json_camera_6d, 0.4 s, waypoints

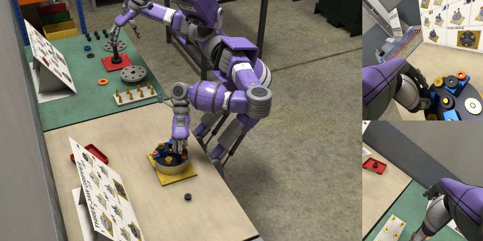R -246 -368 1834, 2 77 64, -90 29 -32, 96, tips 15 -12 123, 21 106 124, 4 106 125, -13 107 122. L -12 106 1580, 2 77 64, 1 -64 77, 19, tips 15 -28 124, 24 -62 125, 5 -61 125, -10 -43 56. Base. Camera 1211, -2 -77 -64
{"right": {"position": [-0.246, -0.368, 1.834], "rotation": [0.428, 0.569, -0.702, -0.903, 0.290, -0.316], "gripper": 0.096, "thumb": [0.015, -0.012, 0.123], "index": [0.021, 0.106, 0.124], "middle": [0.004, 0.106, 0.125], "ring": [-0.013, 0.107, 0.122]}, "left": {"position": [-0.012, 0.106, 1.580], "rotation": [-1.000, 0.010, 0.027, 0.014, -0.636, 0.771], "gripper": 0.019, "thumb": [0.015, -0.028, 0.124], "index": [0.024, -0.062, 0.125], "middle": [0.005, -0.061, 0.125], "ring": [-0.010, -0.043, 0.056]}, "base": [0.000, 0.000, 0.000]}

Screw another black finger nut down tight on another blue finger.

{"right": {"position": [-0.246, -0.368, 1.834], "rotation": [0.429, 0.569, -0.702, -0.903, 0.290, -0.316], "gripper": 0.096, "thumb": [0.015, -0.012, 0.123], "index": [0.021, 0.106, 0.124], "middle": [0.004, 0.106, 0.125], "ring": [-0.013, 0.107, 0.122]}, "left": {"position": [-0.012, 0.106, 1.580], "rotation": [-0.905, -0.257, 0.340, 0.426, -0.592, 0.685], "gripper": 0.004, "thumb": [0.016, -0.054, 0.115], "index": [0.022, -0.051, 0.121], "middle": [0.005, -0.047, 0.118], "ring": [-0.010, -0.042, 0.056]}, "base": [0.000, 0.000, 0.000]}
